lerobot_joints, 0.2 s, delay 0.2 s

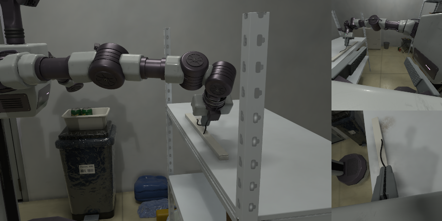R joints 98 26 -143 22 -10 91 -115, 683 -290 29, 0 67 -74, 100 0 -1, 2. L joints 19 64 4 142 -38 38 -102, 316 107 180, -4 -100 -7, -98 5 -20, 104. Torso joints 530. Camera 434 -1179 312, 14 96 -25, 99 -15 -3
{"right_j1.pos": 98.3, "right_j2.pos": 26.4, "right_j3.pos": -142.9, "right_j4.pos": 22.1, "right_j5.pos": -10.3, "right_j6.pos": 91.1, "right_j7.pos": -115.3, "right_grip.pos": 2, "left_j1.pos": 19.4, "left_j2.pos": 63.6, "left_j3.pos": 3.9, "left_j4.pos": 141.5, "left_j5.pos": -37.9, "left_j6.pos": 38.0, "left_j7.pos": -101.9, "left_grip.pos": 100, "t1.pos": 530.0}

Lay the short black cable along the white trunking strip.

{"right_j1.pos": 97.7, "right_j2.pos": 25.5, "right_j3.pos": -143.9, "right_j4.pos": 21.4, "right_j5.pos": -10.1, "right_j6.pos": 90.7, "right_j7.pos": -115.9, "right_grip.pos": 0, "left_j1.pos": 19.4, "left_j2.pos": 63.7, "left_j3.pos": 4.0, "left_j4.pos": 141.5, "left_j5.pos": -37.9, "left_j6.pos": 38.0, "left_j7.pos": -101.8, "left_grip.pos": 100, "t1.pos": 529.6}
